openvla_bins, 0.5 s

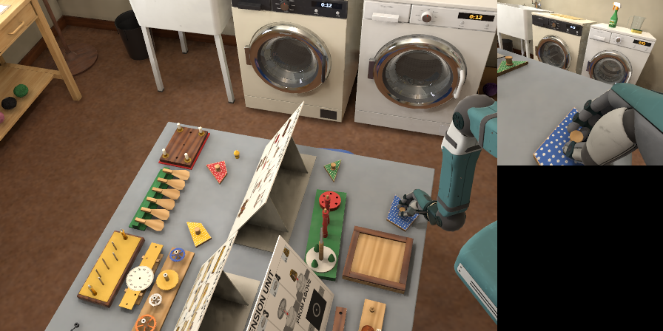R 489 143 1645, -40 45 80, 28 -77 58, 11, tips 15 34 124, 24 59 125, 6 60 125. Base. Camera 2218, -10 -64 -76

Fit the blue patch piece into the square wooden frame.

111 132 85 128 120 110 17 128 129 128 128 128 128 128 128 128 128 128 128
